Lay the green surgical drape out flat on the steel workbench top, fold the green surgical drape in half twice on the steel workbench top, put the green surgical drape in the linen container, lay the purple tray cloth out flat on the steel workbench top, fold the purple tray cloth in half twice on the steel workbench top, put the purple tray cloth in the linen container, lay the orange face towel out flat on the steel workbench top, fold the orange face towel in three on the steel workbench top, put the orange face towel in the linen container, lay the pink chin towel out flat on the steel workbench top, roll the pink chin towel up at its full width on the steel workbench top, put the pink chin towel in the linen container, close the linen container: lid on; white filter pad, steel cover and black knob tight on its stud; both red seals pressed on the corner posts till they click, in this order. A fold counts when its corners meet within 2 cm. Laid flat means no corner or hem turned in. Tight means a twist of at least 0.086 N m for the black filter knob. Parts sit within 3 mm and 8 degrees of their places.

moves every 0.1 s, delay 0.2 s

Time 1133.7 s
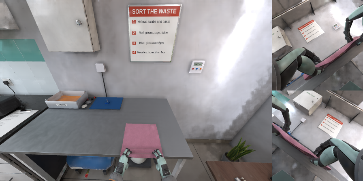C529 R529643318472561575500422563011t513527604i518550605m503551605e594626220 L492644317533561572494577437010t513472604i517449605m503449605e418629228 E501527

Rt500504500i500495500m500495500 Li500505500m500504500
Rt500504500i500495500m500495500 Lt500497500i500505500m500505500
Rt499504500i500495500m500495500 Lt500496500i500506500m500505500
Rt499505500i500494499m500495500 Lt500495500i500507499m500506500
Rt500506500i500494498m500494500 Lt500494500i500507498m500507499
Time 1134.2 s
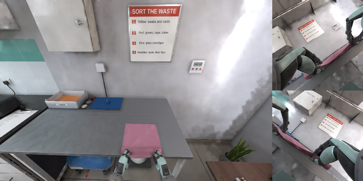C529 R529643318472561575500422563001t513531605i518544606m503544606e594626220 L492644317532561572494577437003t513470605i518454606m503454606e418628227 E501527

Rt500505498m500497498 Lt500494498i500505498m500504498
Rt501514495i499490496m501494496 Lt500485495i499510496m501507496
Rt501521492i498485494m501492495 Lt501477491i498513494m501509495
Rt502523491i497484493m501491496 Lt501475491i498514494
hold
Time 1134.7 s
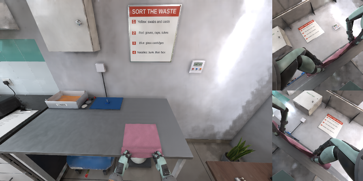C529 R529643318472561575500422563000t513531605i518542606m503542606e594626220 L492644317533561572494577437000t514471606i518459605m503458606e418628227 E501527

hold
hold
R500498501497500500500 L500498501498499500500
R500497502494500500500 L499497502494499500500
R501495503490500500500 L499495503490498501500
R502493505487501499500 L499494504487498502500
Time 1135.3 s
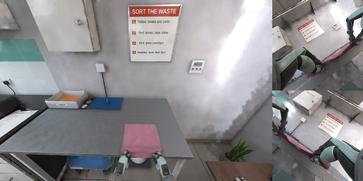C529 R529643318472562573500424564000t513530606i518541605m502542607e594626220 L492644317532562572495577436000t513470606i517458605m502459606e418629228 E501527

R501493506485500499500 L499493505485498502500
R501494507485500499500e511496525 L499493505485498502500
R501493507485500499500e509496527 L499493506485498501500
R501492507484501499500e505496526 L499492506485497501500
R501492507484501499500e500497525 L499492506484498502500
